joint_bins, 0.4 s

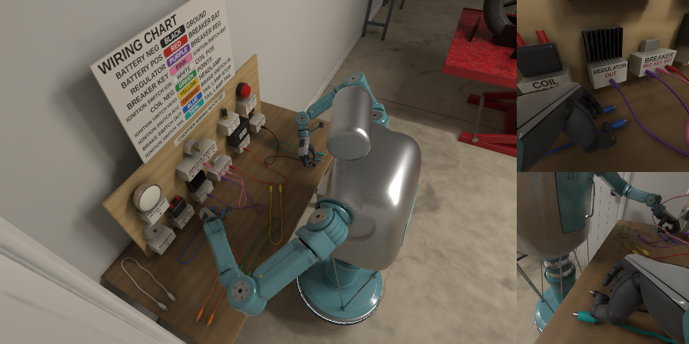R joints 91 66 -111 110 -50 62 127, 300 -224 814, -57 4 -82, 7 100 0, 10, tips 18 29 106, 18 66 108, 6 43 74. L joints 62 64 -69 103 69 -31 51, 552 227 830, 0 -57 -82, -100 0 0, 11, tips 18 -29 106, 18 -65 107, 6 -44 74. Torso joints 235. Base. Camera 15 678 1927, 35 -52 -78, -87 -49 -6

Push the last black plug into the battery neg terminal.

120 124 127 122 127 124 121 28 128 128 128 128 128 128 128 128 128 128 128 128 128 128 128 128 27 128 128 128 128 128 128 128 128 128 128 128 128 128
